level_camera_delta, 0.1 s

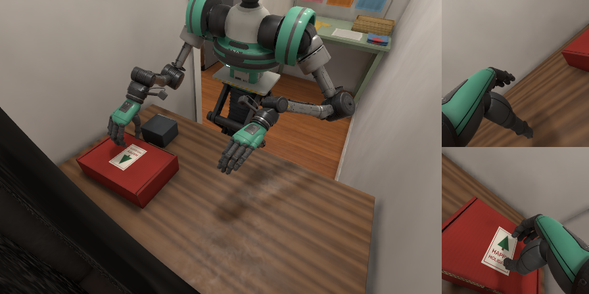R -304 541 576, -8 99 -12, -51 -14 -85, 45, tips 15 17 125, 21 77 126, 4 77 126, -12 77 122, -28 80 109. L 54 510 453, -28 90 -33, 59 43 68, 96, tips 15 12 123, 21 -105 124, 4 -106 126, -13 -107 122, -28 -104 102. Base. Camera 694, 3 70 71, 100 -4 0

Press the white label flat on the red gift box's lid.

R509497504499499500503t500498500i500502500m500502500r500502500l500502500 L500500500500500500499t500500500i500500500m500500500l500500500 B500500500
